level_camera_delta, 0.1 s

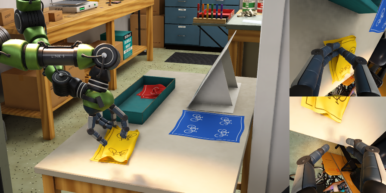R -100 509 1080, 35 93 -14, 91 -29 30, 42, tips 0 -30 145, 12 29 147, -12 29 147. L -130 589 1359, 55 82 -17, 78 -58 -23, 0, tips 0 7 146, 12 -3 148, -12 -4 148. Base. Camera 621, 0 34 94, 100 1 0

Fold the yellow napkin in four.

R497497497493481502507t500496500i500504500m500504500 L507488497502500504500t500492497i500507497m500507497 B500500500
